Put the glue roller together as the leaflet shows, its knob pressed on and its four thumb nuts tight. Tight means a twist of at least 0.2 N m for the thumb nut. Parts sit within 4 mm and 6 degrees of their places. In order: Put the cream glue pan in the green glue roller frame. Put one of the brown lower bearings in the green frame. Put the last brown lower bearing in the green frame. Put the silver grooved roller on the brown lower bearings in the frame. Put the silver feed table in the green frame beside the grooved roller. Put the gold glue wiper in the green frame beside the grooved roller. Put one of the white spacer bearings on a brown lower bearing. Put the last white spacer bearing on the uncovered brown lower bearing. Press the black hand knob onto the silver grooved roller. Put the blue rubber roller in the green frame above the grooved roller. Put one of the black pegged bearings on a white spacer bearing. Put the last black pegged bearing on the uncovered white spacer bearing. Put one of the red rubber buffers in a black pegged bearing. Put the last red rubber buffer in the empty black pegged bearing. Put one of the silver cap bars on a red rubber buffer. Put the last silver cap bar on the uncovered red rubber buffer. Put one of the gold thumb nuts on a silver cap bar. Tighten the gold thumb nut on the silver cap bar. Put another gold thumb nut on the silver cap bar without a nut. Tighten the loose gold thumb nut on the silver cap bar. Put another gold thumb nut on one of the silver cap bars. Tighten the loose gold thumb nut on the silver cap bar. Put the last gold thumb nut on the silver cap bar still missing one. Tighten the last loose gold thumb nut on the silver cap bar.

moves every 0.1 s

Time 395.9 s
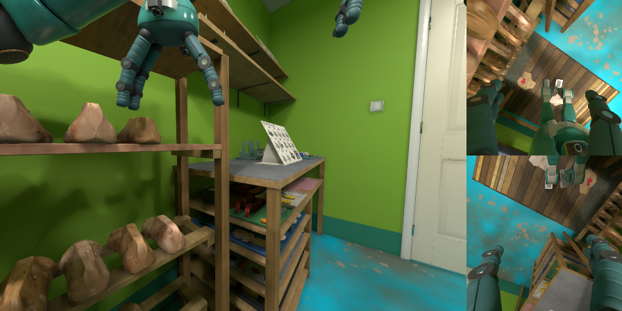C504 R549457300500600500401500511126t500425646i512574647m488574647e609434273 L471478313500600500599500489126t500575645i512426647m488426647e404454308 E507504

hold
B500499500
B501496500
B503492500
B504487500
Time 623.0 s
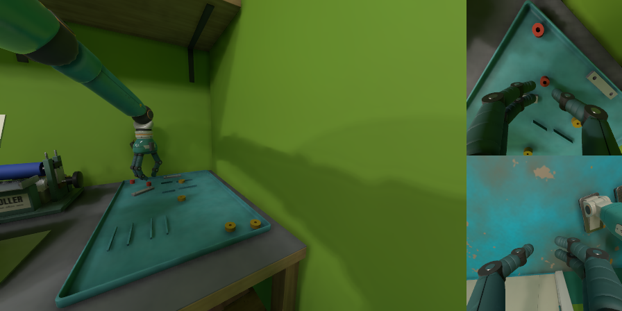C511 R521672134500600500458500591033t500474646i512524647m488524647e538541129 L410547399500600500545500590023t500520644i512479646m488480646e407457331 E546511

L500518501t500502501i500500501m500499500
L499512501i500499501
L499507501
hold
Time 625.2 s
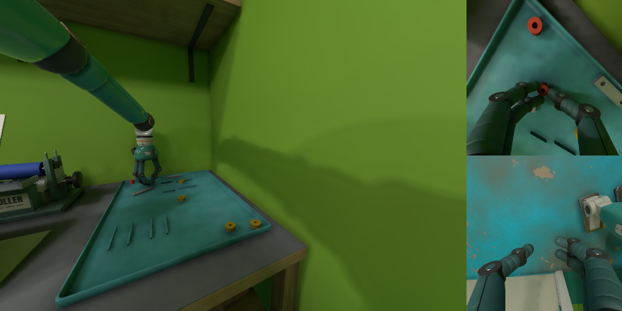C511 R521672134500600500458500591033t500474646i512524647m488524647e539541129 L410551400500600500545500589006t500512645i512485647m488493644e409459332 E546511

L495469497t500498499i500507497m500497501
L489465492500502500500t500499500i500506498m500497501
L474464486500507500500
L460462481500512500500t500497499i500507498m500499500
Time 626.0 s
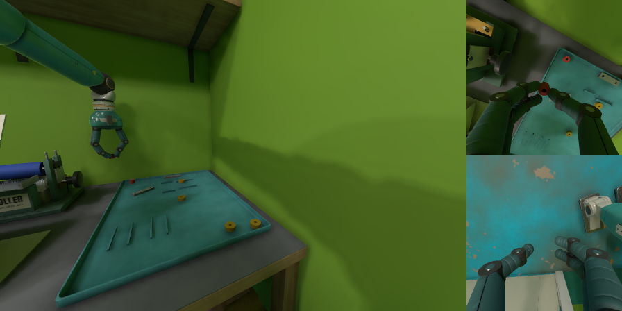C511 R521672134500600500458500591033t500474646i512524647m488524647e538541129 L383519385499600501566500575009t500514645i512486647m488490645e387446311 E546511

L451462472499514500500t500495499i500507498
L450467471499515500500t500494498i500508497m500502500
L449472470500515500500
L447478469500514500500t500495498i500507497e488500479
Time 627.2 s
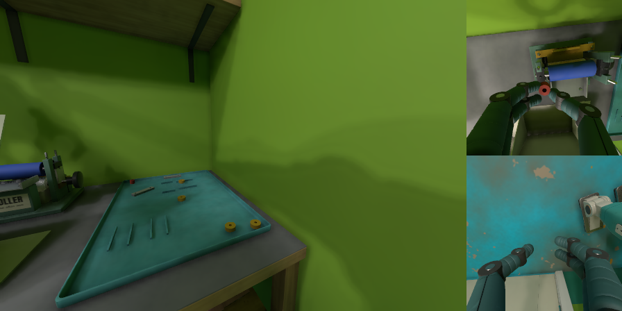C511 R521672134500600500458500591033t500474646i512524647m488524647e538541129 L321504348501600501595499531010t500515646i512486647m488489646e376453299 E546511

L493517497t500497499m500500501
L497509499t500494498i500505498m500502499
Li500506498m500503499
Lt500496499
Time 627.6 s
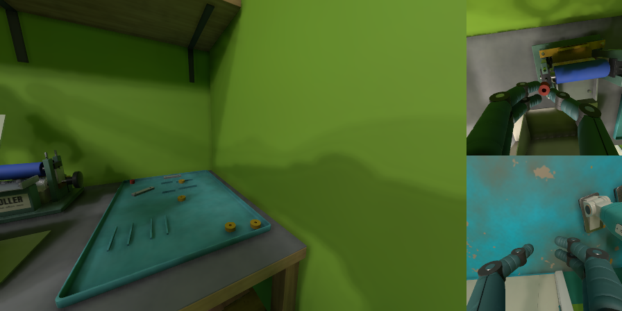C511 R521672135500600500458500591033t500474646i512524647m488524647e538541129 L318510347500600501596500529009t500514645i512486647m488490646e376456299 E546511

Lt500497499i500505498
Lm500499500
L500501501t500498500i500504499
L501505501500501502500t500499500m500498501
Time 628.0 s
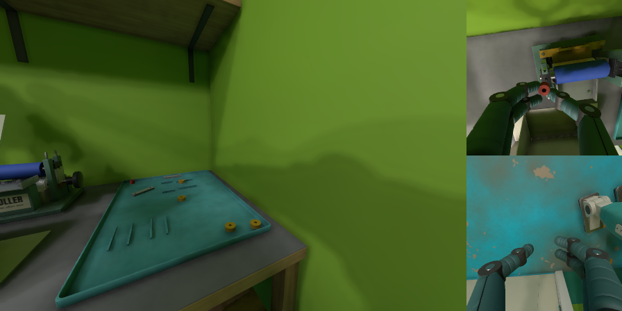C511 R521672135500600500458500591033t500474646i512524647m488524647e538541129 L318510347500600501596500529009t500514646i512486647m488490645e376456300 E546511

L504509501499501503500
L504511499499500502500i500503499
L504513500500500501500m500499500
L502513500t500499499
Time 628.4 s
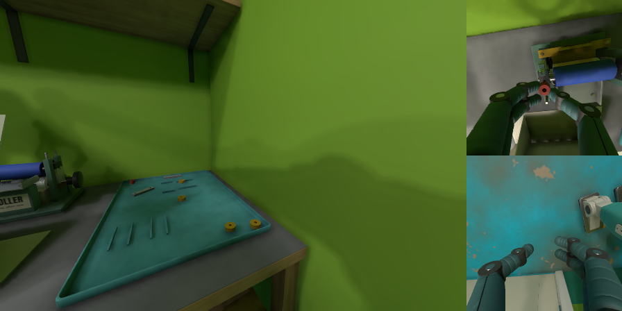C511 R521672135500600500458500591033t500474646i512524647m488524647e538541129 L320514347497600500596503528010t500515646i512486647m488488646e373455293 E546511

L501511499
L501507499
Lt500497499
Lt500496498i500505498m500502499
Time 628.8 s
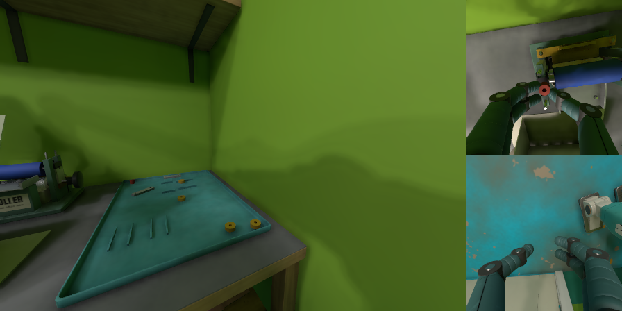C511 R521672135500600500458500591033t500474646i512524647m488524647e539541129 L320518347497600500596503528011t500515646i512486647m488488646e372455292 E546511

Lt500495498
L499500500
L499502501500499500500t500495499i500507498m500502500
L498504501t500494498m500502499
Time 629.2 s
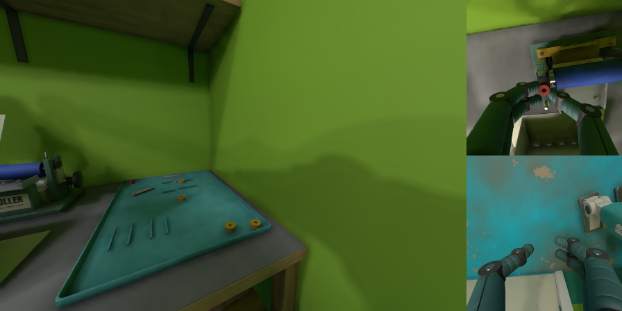C511 R521672135500600500458500591033t500474646i512524647m488524647e538541129 L320518347497600500596503529009t500514645i512486647m488490645e373456293 E546511

L498505501
L499506501t500496499i500506498
Lt500498499m500499501
Li500505498
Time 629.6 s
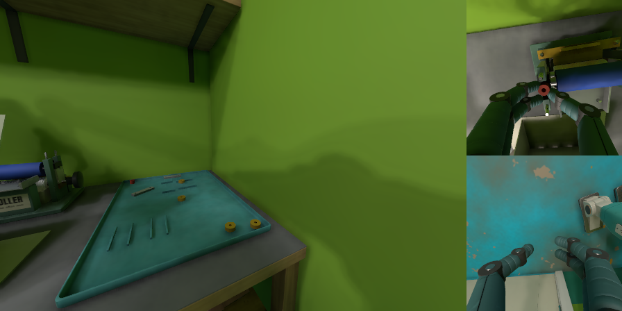C511 R521672135500600500458500591033t500474646i512524647m488524647e538541129 L319520347497600500596503529008t500513645i512486647m488491645e373457294 E546511

Lt500498499m500498501
L500501500t500498500
Lt500499500i500503499
Li500501500
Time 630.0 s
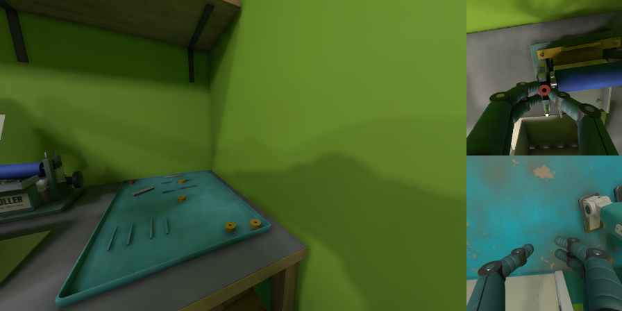C511 R521672135500600500458500591033t500474646i512524647m488524647e538541129 L319520347497600500596503529010t500515646i512486647m488489646e373457294 E546511

Lt500500499i500499500
Lt500502500i500498500m500498500
Lt500503500i500497500m500497500
Lt500504500i500496500m500495500
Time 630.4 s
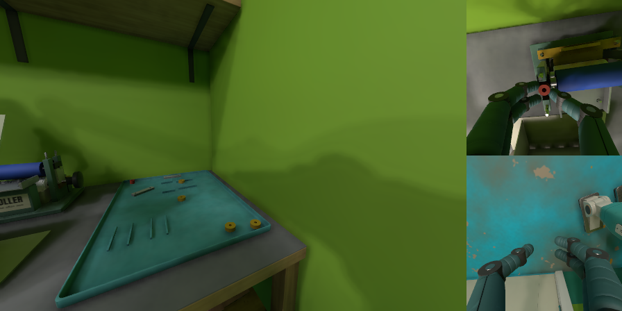C511 R521672135500600500458500591033t500474646i512524647m488524647e538541129 L319520347497600500596503529013t500516646i512484647m488488646e373457294 E546511

Lt500505500i500495500m500493501
Lm500494501
Li500498499
Lt500502500m500497500
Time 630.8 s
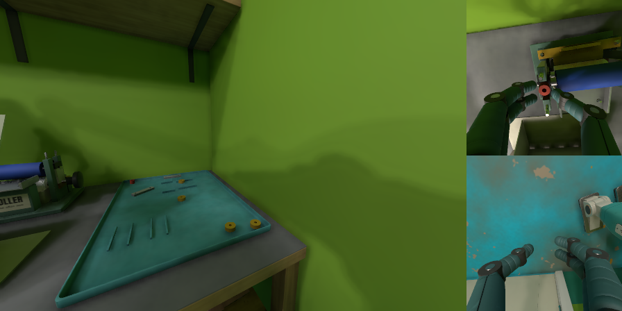C511 R521672135500600500458500591033t500474646i512524647m488524647e538541129 L319520347497600500596503529022t500520645i512480647m488482646e373457294 E546511

hold
Lt500502500
L500499500
L501491501500499500500
L502482502500497500500
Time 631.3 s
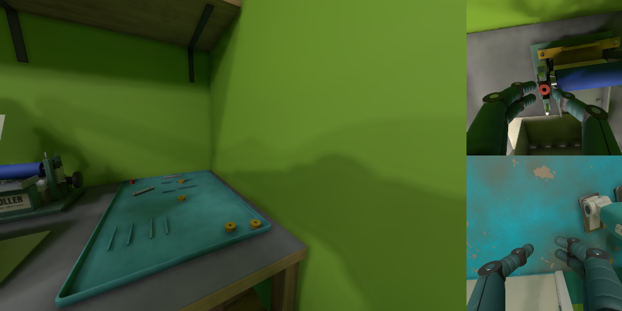C511 R521672134500600500458500591033t500474646i512524647m488524647e539541129 L319519347497600500595503530025t500522645i512480646m488479646e373457294 E546511

L505476504500495500500
L510473507501492500500
L519473515502481500500
L528474521502467500500
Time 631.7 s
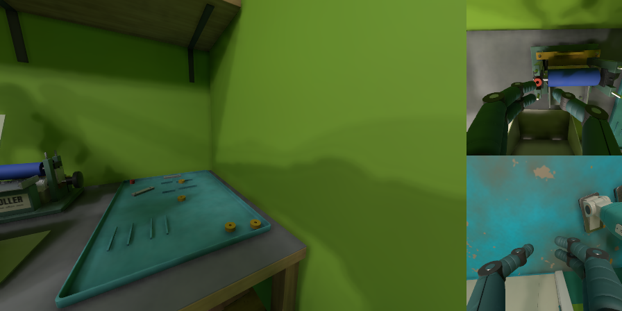C511 R521672135500600500458500591033t500474646i512524647m488524647e539541129 L324507351496600501589503545026t500522645i512480646m488479646e374450294 E546511

L537473528503461500500
L541474532503462500500
L542482534503462499500
L541494535504460498500e510496516
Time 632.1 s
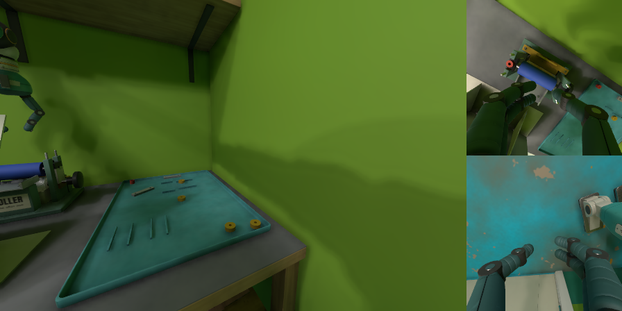C511 R521672135500600500458500591033t500474646i512524647m488524647e538541129 L339497363495600503556501583026t500522645i512480646m488479646e379442297 E546511

L536505532504458498500e508501514
L532513528504457498500
L534523530504457498500
L538531533504457498500
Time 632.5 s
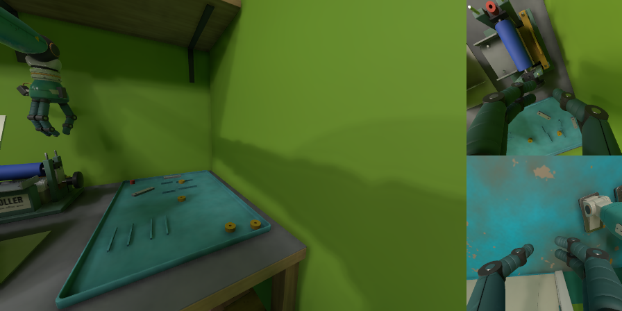C511 R521672135500600500458500591033t500474646i512524647m488524647e538541130 L356503379495600506489494599026t500522645i512480646m488479646e383443304 E546511

L540534536504457497500
L541533537505457497500
L540532536505457497500
L537530534504458497500
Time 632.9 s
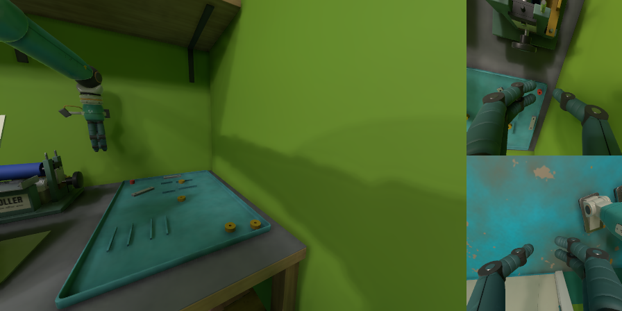C511 R521672134500600500458500591033t500474646i512524647m488524647e538541130 L374517394495599509432490572026t500522645i512479646m488479646e392447317 E546511

L529525526504460497500
L521522518504465497500
L514527511503479497500
L512537508501493499500
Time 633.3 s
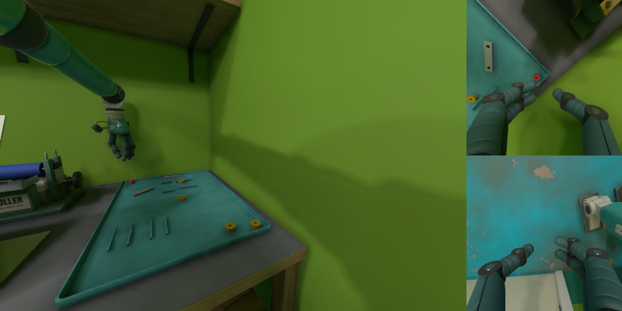C511 R521672135500600500458500591033t500474646i512524647m488524647e538541130 L384529403494599511406491532026t500522645i512479646m488479646e400453326 E546511

L508535506
L504526503
L501514500
hold
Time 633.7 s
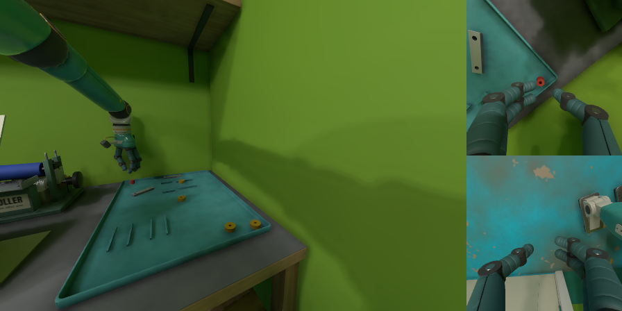C511 R521672134500600500458500591033t500474646i512524647m488524647e538541129 L386540405494599510405491531026t500522645i512479646m488479646e403458329 E546511

L500500500
hold
L500501501t500498500i500501500m500502500
L502508500t500497499i500503499m500503499
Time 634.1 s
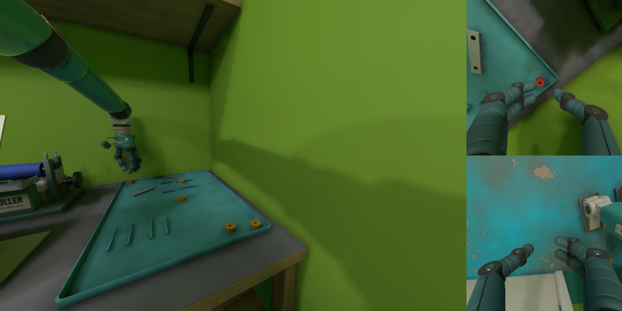C511 R521672134500600500458500591033t500474646i512524647m488524647e538541130 L386541405494599511405491531024t500521645i512480646m488480646e403459329 E546511

L505517499t500498500i500501500m500501500
L505522499t500496499i500503499m500503499
L503522500t500500501i500500501m500500501e507509504
L502518500t500497500i500503500m500503500e507508504
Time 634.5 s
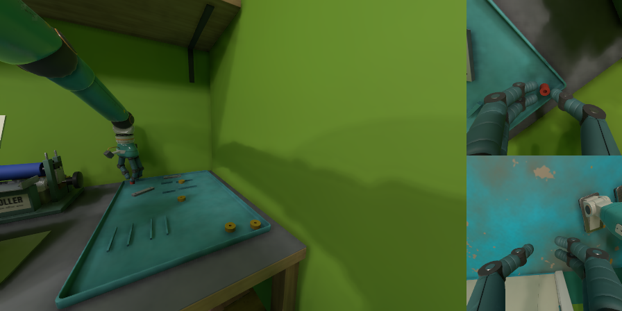C511 R521672134500600500458500591033t500474646i512524647m488524647e538541130 L388550405494599511405491531020t500519645i512482646m488482646e405462331 E546511

L501512501t500502501i500499501m500499501e506506503
L500507500e503503500
L501503500
Lm500499500
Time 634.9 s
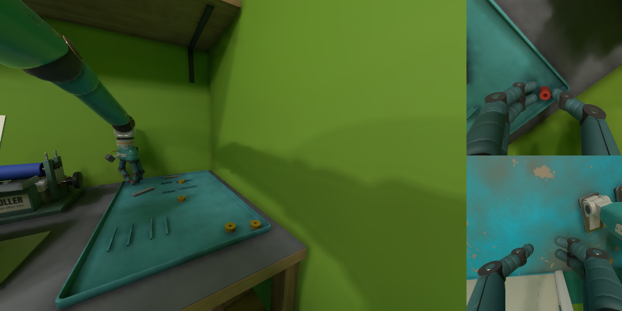C511 R522672135500600500458500591033t500474646i512524647m488524647e538541130 L388553405494599511405491531022t500520646i512481647m488482647e407464332 E546511

hold
Lt500496500i500504500m500504500
Lt500495500i500505500m500505500
Lt500495500i500505500m500505500
Lt500494498i500505498m500505498
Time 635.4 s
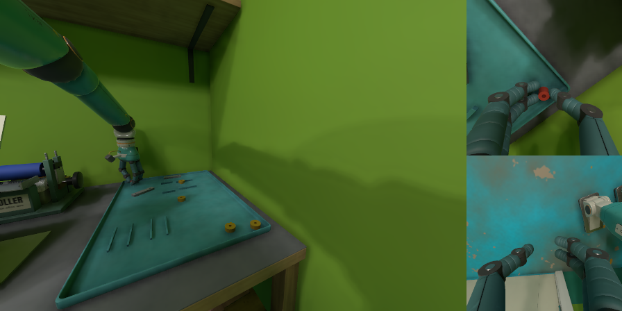C511 R521672134500600500458500591033t500474646i512524647m488524647e538541130 L388553405494599511405491531014t500516646i512485647m488485647e407464332 E546511

Lt500488495i500509496m500510496
hold
hold
Lt500493497i500502500m500511496
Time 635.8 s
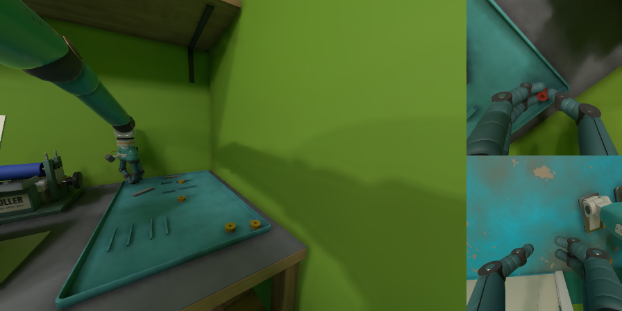C511 R521672134500600500458500591033t500474646i512524647m488524647e538541130 L388553405494599511405491531006t500512644i512494643m488485647e407464332 E546511

Lt500494498
Li500500501m500510497
L500499500t500495499i500499501
L500491500500499500500t500496499m500508498
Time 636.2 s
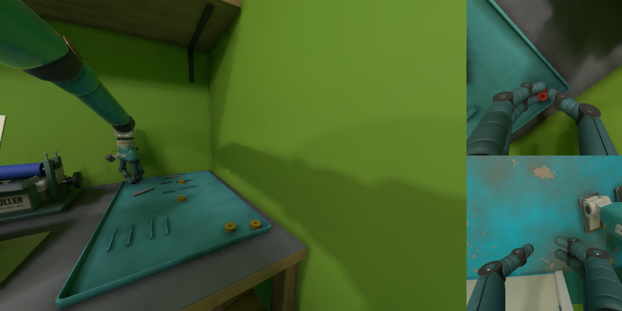C511 R521672134500600500458500591033t500474646i512524647m488524647e538541130 L388553405494599511405491531006t500512645i512494644m488485647e407464332 E546511

L500481501t500497499i500498501m500507498
L499472498500499500500t500498499i500497501m500506498
L497468493500498500500t500499499i500496501m500505498
L489467486500490499500t500500499i500496501m500504499
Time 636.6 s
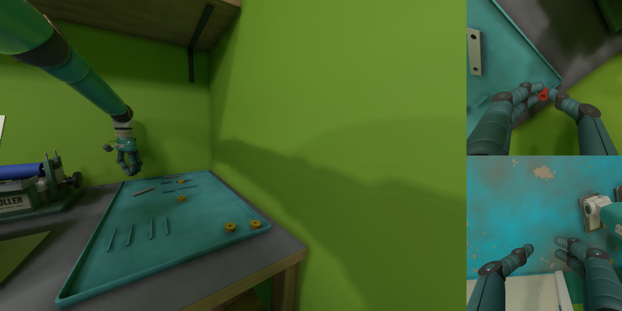C511 R521672134500600500458500591033t500474646i512524647m488524647e538541130 L388542404494599511405491529008t500514645i512491645m488485647e403457329 E546511

L482468480499480499500t500499500
L476466473499474499500t500497499i500499500m500505498
L472464468499472499500t500494498i500503499m500508497
L469464465499472500500t500493498
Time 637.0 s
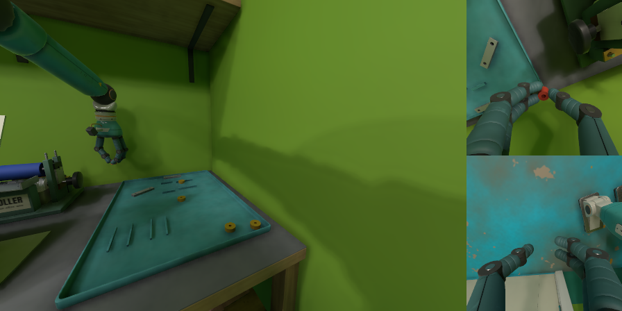C511 R521672134500600500458500591033t500474646i512524647m488524647e538541129 L378527393492599508400492494009t500514645i512489645m488486647e391447317 E546511

L468465464499471500500i500503499
L469466464500471500500m500508497
L472468466500471500500t500496498m500507498e484488469
L474475467499475501500t500497499i500499501m500506498e487491473
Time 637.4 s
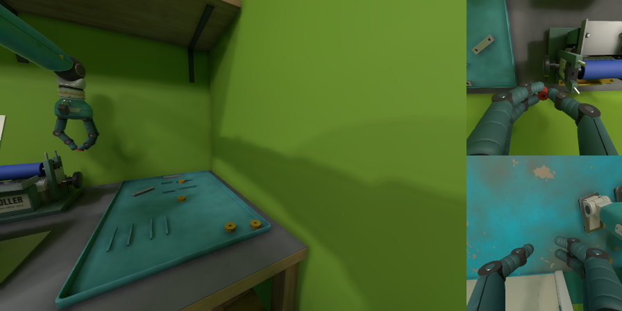C511 R521672135500600500458500591033t500474646i512524647m488524647e538541129 L364511377489599504412492452007t500513645i512492645m488486647e382440302 E546511

L475484469499480501500t500498499i500498501m500505498
L480495477500487500500
L488505487500493500500t500499499
L495506494
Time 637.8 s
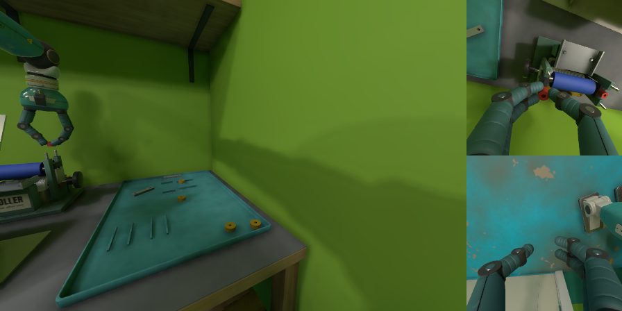C511 R521672135500600500458500591033t500474646i512524647m488524647e538541130 L356508367488599501425491435009t500514645i512490645m488486647e379437294 E546511

Lt500497499
Lt500494498i500501499m500506498
Lt500493498i500502499m500507498
L499501501500499500500
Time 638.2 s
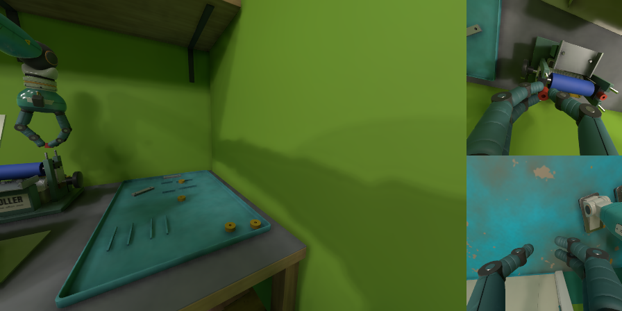C511 R521672135500600500458500591033t500474646i512524647m488524647e538541129 L356509366488599501425491435008t500513645i512491645m488486647e379437294 E546511

L498505502503500499500m500508497
L496510503506500497500t500496498m500507497
L496513502505500497500t500497499i500499501
L498514502503500499500t500499500i500497501m500505498
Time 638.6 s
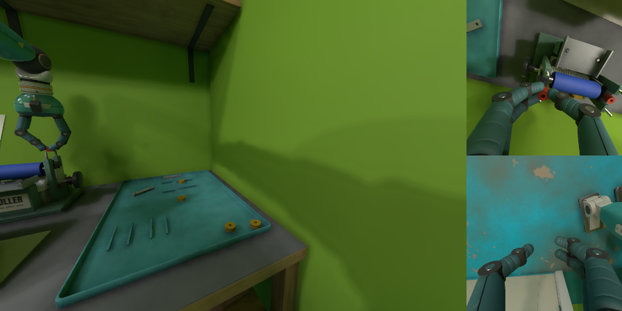C511 R521672135500600500458500591033t500474646i512524647m488524647e539541129 L354513367491599506425497434008t500513645i512492645m488486647e378438293 E546511

L499513502t500499500
L500511501
L500506501
L500502500
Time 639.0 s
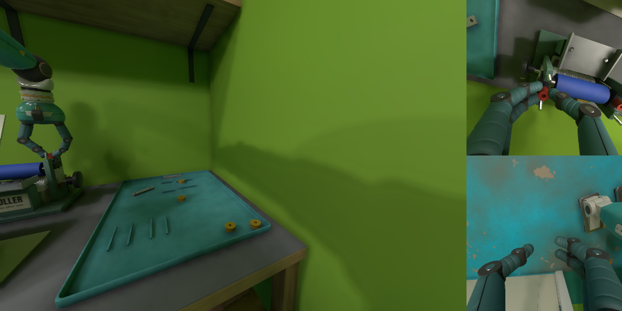C511 R521672134500600500458500591033t500474646i512524647m488524647e538541129 L354517368490599507425498434010t500514646i512489646m488486646e378439294 E546511

hold
hold
L501503498500501499500
L501505497
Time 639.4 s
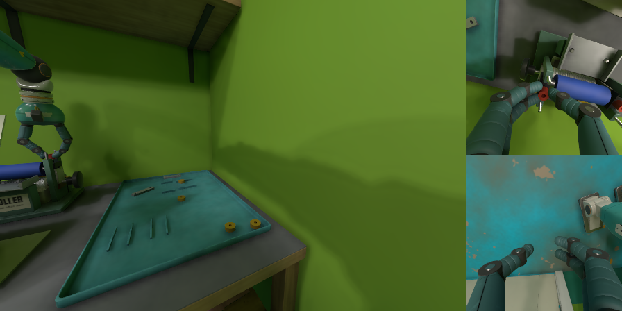C511 R521672134500600500458500591033t500474646i512524647m488524647e538541129 L354518367491599508424498435010t500514646i512489646m488486646e378439293 E546511

L500506497e497503496
L500506499
L500504500
hold
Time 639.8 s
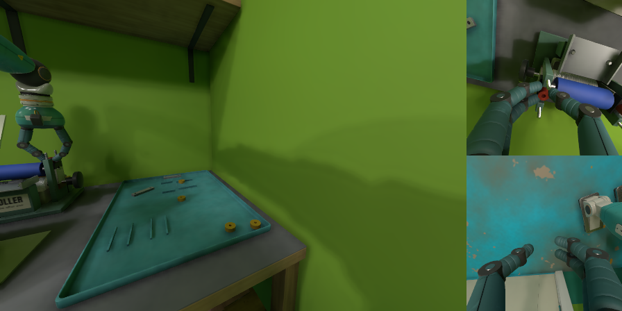C511 R521672134500600500458500591033t500474646i512524647m488524647e538541129 L354520367491599508424499435010t500514646i512489646m488486646e377440293 E546511

hold
Li500501500m500503499
Lt500499500m500501500
Lt500501500i500499500m500499500
Lt500502500i500498500m500498500
Lt500504500i500496500m500497500
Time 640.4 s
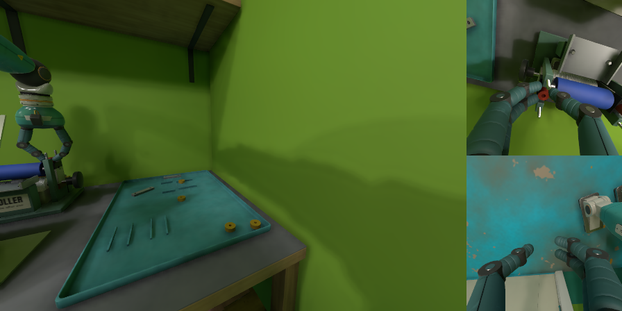C511 R521672134500600500458500591033t500474646i512524647m488524647e538541129 L354520367491599508424498435012t500515646i512488646m488485647e377440293 E546511

Lt500505500i500495500m500496500
Lt500505500i500494501m500496500
Li500495501
hold
